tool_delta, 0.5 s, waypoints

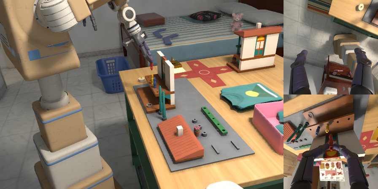R 11 457 1202, 42 91 -5, 12 1 99, 6, tips 0 -11 145, 0 12 146. L -322 349 1513, 0 100 0, 56 0 -83, 126, tips 0 75 146, 0 -74 147. Base. Camera 1457, -3 47 88, 100 7 0

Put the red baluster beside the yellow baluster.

R532527543500500501494t500515493i500478488 L500500500 B500500500
